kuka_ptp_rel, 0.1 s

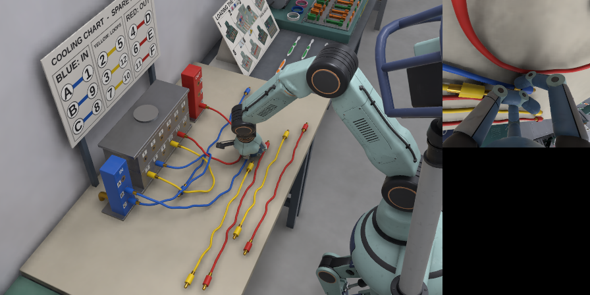R joints 4 28 107 -32 37 109, 458 -114 860, 2 -33 -94, 5 -94 33, 16, tips 0 28 102, 9 1 129, -11 0 130. Torso joints 240. Base. Camera 89 896 2014, 30 -63 -72, -91 -42 -1

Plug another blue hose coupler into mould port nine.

PTP_REL {A1 -0.81, A2 -1.61, A3 0.27, A4 -0.45, A5 1.57, A6 0.43}
GRIP(1.0)
